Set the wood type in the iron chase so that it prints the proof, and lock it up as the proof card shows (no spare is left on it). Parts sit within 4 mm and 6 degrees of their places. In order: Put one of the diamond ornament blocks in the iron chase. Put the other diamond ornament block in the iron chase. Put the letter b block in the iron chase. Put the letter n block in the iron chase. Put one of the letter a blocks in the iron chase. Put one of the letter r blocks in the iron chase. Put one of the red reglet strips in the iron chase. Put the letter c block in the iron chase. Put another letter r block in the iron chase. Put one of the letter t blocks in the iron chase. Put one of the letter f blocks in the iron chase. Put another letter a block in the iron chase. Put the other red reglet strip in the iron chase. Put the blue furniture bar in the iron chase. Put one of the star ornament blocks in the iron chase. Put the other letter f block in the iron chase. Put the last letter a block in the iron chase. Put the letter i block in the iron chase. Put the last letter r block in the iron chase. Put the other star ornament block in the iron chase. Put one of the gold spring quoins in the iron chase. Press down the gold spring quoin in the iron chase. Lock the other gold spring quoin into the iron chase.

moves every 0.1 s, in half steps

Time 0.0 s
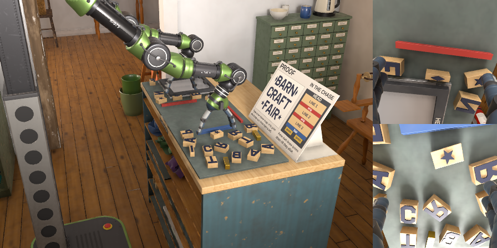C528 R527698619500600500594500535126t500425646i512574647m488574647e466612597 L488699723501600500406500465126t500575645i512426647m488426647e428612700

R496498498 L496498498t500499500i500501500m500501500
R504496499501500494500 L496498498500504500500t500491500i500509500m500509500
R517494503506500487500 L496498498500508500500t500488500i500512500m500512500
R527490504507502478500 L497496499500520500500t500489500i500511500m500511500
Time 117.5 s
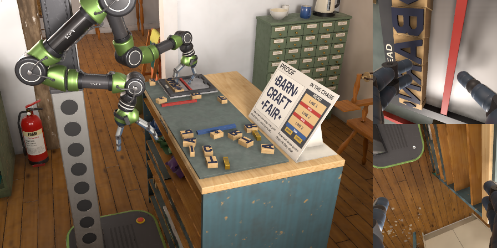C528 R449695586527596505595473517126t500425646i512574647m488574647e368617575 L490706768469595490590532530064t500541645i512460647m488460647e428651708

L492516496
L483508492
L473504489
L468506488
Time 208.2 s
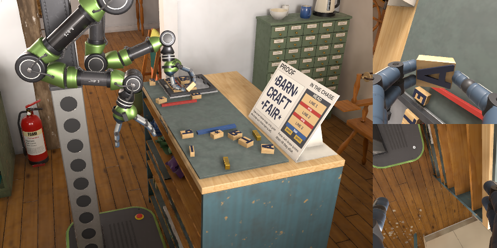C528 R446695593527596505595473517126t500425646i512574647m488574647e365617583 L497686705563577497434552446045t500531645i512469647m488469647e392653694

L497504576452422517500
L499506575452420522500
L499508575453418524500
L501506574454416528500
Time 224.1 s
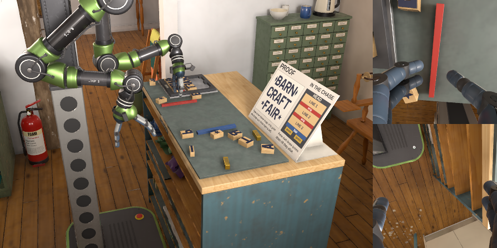C528 R446695593527596505595473517126t500425646i512574647m488574647e365617583 L486700715500600501531501405032t500525646i512476647m488476647e403654696

L504542507t500495499i500504499m500504499
L504558507t500496500i500504500m500504500
L501558504t500498500i500502500m500502500
L499550503t500494498i500505499m500505499
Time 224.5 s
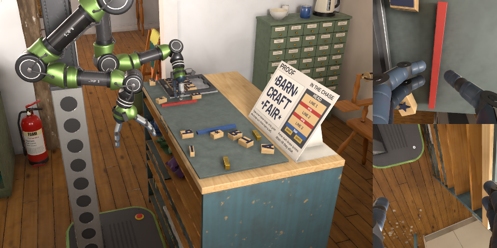C528 R446695594527596505595473517126t500425646i512574647m488574647e365617583 L486708716500600500531500405025t500521645i512480647m488480646e403654696

L497540499t500499500i500501500m500501500
L499526498t500496499i500503499m500503499
L499516498t500501500i500500501m500500501
Lt500497499i500503499m500503499
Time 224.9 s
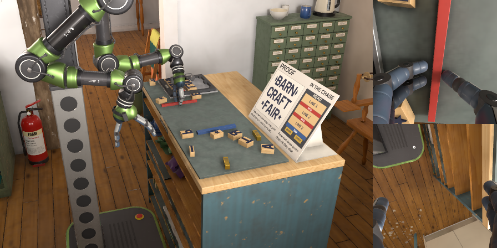C528 R446695593527596505595473517126t500425646i512574647m488574647e365617583 L486713716500600500531500405019t500518644i512482646m488482646e403654696

Lt500501500i500500501m500499500
Lt500497500i500502500m500502500
Lt500495499i500504499m500503499
Li500503499
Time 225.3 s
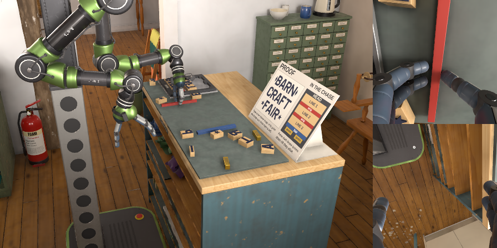C528 R446695593527596505595473517126t500425646i512574647m488574647e365617583 L486713717500600501531501405015t500515644i512484646m488484646e403654696

Lt500504501i500498501m500498501
Lt500506502i500496502m500496502
Lt500507502i500495502m500495502
L497500499t500505502i500495502m500495502
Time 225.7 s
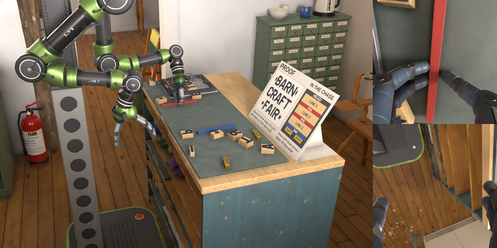C528 R446695593527596505595473517126t500425646i512574647m488574647e365617583 L486713716500600500531500405017t500517644i512484646m488484646e403654696

L498498501t500505502i500495502
Lm500496502
Lm500497501
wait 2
Lt500494500i500506500m500506500
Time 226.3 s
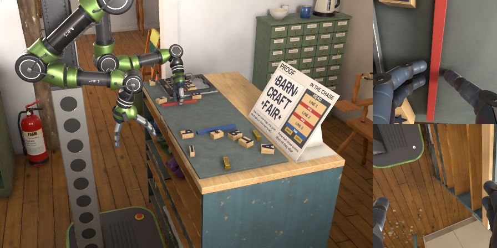C528 R446695593527596505595473517126t500425646i512574647m488574647e365617583 L486713716500600500531500405024t500521646i512480647m488480647e403654696

Lm500507499
Lt500493499i500507499m500507499
Lt500493499i500507499m500507499
Lt500494500i500507500m500506500
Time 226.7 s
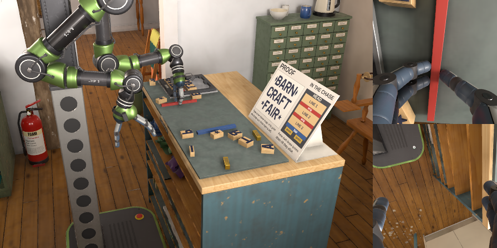C528 R446695593527596505595473517126t500425646i512574647m488574647e365617583 L486713716500600500531500405010t500514646i512487647m488487647e403654696

Lt500499500i500501500m500501500
Lt500495497i500504498m500503498
Lt500490495i500508496m500507496
Lt500487493i500510495m500510495
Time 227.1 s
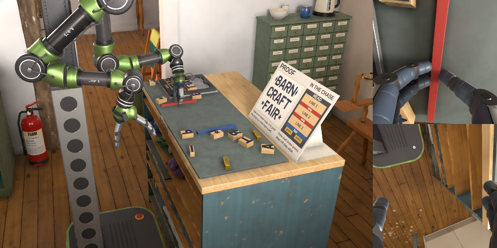C528 R446695593527596505595473517126t500425646i512574647m488574647e365617583 L486713717500600500531500405008t500513645i512488647m488488646e403654696

Lt500488495m500510496
L499498498i500510496
L499490498
L499480498
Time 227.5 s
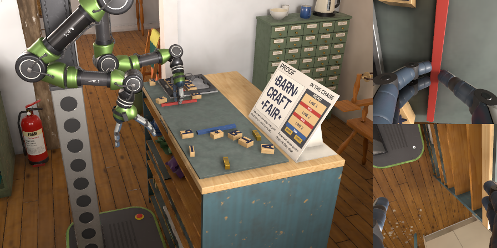C528 R446695593527596505595473517126t500425646i512574647m488574647e365617583 L486713716500600500531500405007t500512645i512488646m488488646e403654696

L501464497
L501450497500498500500
L503440505500492500500
L507440517500484500500
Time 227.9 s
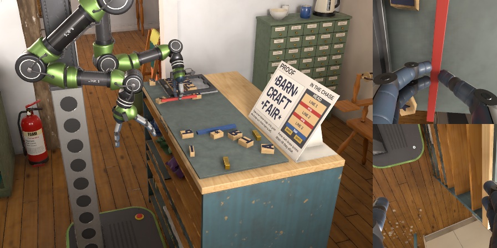C528 R446695593527596505595473517126t500425646i512574647m488574647e365617583 L486705716500600500532500405007t500512645i512488646m488488646e403654696

L515442538500470500500
L525448560501456502500
L537464586503436501500
L546480606504420499500
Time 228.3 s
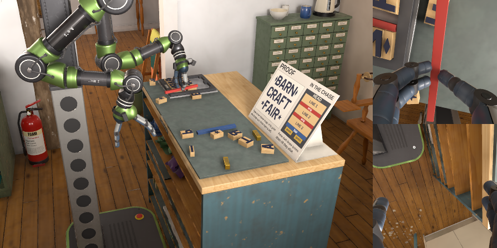C528 R446695593527596505595473517126t500425646i512574647m488574647e365617583 L489697723500600500549500413007t500512645i512488646m488488646e407655698

L551490617504410499500
L551492622504408499500
L551494625506406498500
L551496625507406496500
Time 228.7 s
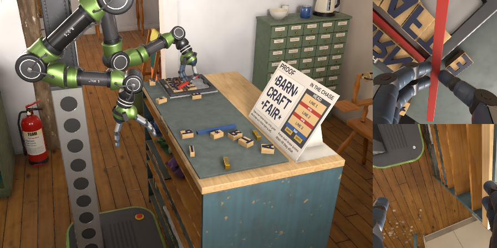C528 R446695594527596505595473517126t500425646i512574647m488574647e365617583 L498695746498600502589502455007t500512645i512488646m488488646e415654703

L550498623507406496500
L548500620507408496500
L544508603507418496500
L537520586507432496500
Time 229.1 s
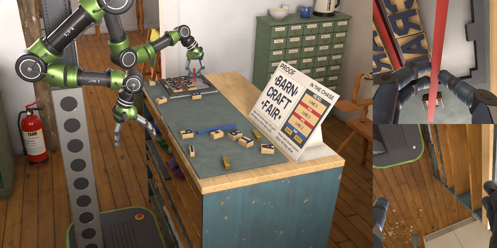C528 R446695594527596505595473517126t500425646i512574647m488574647e365617583 L507695766498600503600501507007t500512645i512488646m488488646e423652710

L528532561505450497500
L516538539504466499500
L509530521504482499500
hold
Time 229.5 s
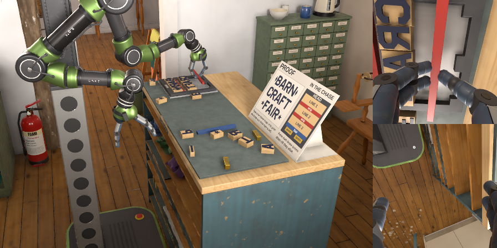C528 R446695594527596505595473517126t500425646i512574647m488574647e365617583 L510701775498600505595500530007t500512645i512488646m488488646e427651714

hold
hold
hold
L498504501503500501500
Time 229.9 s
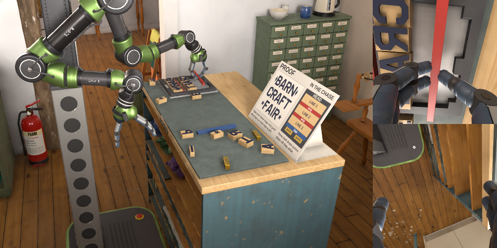C528 R446695594527596505595473517126t500425646i512574647m488574647e365617583 L511702775498600506595500531007t500512645i512488646m488488646e427651713

L499512503503498501500
L499518503503498501500
L499520503
L500520500
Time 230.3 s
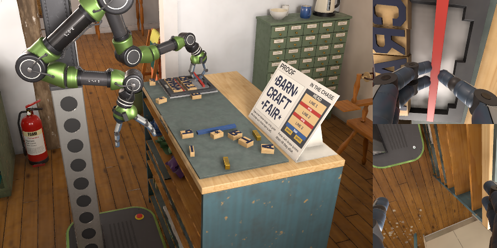C528 R446695594527596505595473517126t500425646i512574647m488574647e365617583 L511705776498600507595500532007t500512645i512488646m488488646e427651713

L501518497
L502514492
L503508491
hold
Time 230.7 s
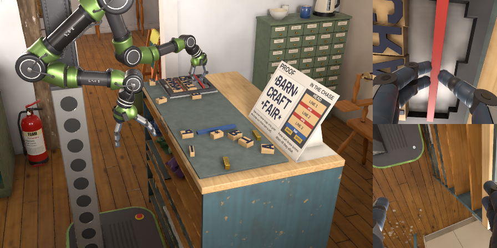C528 R446695594527596505595473517126t500425646i512574647m488574647e365617583 L511707775498600508595500532007t500512645i512488646m488488646e427651713

L501502494497500499500
L501504497493500497500
L499508498491500497500
L499510498491500497500
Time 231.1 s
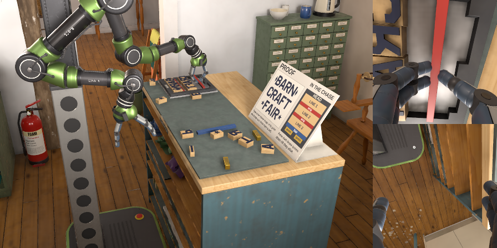C528 R446695594527596505595473517126t500425646i512574647m488574647e365617583 L511708775499600504595499532007t500512645i512488646m488488646e427651714

L499512498
L501510497
hold
L499504496
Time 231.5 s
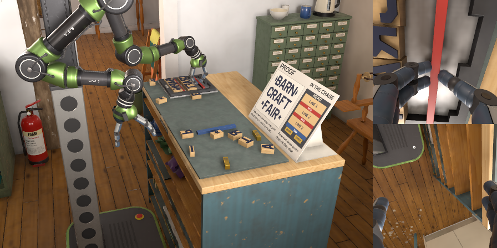C528 R446695594527596505595473517126t500425646i512574647m488574647e365617583 L511710775500600502595499532007t500512645i512488647m488488646e427651714

hold
hold
hold
L501494497t500492497i500508497m500508497
L501488497t500497499i500503499m500503499
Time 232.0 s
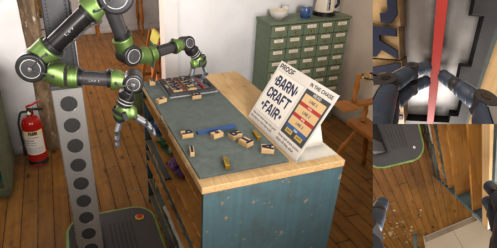C528 R446695594527596505595473517126t500425646i512574647m488574647e365617583 L511710775500600502595499532007t500512645i512488647m488488646e427651714

L501470497t500501500i500499500m500499500
L499456496499500503500t500502500i500498500m500498500
L495458496495500511500t500503500i500497500m500497500
L488472496492500520500t500504500i500496500m500496500
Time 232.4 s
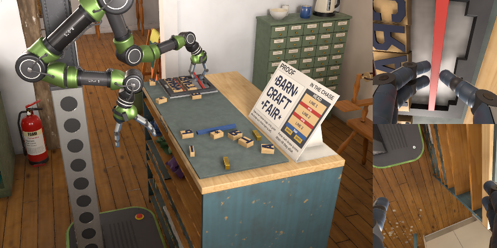C528 R446695594527596505595473517126t500425646i512574647m488574647e365617583 L511704775497600501595503532013t500516645i512485647m488485646e428651715

L484486498490500528500t500512500i500488500m500488500
L483494497488500532500t500519500i500480500m500481500
L483494497488498532500t500522500i500477500m500477500
L485496495488498532500t500516500
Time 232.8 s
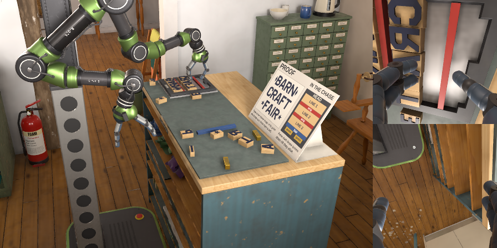C528 R446695594527596505595473517126t500425646i512574647m488574647e365617583 L508703774481598495593520531048t500533645i512468647m488468647e434648719

L488508496490500528500
L493520497493500522500
L496522498496500512500
L493516497
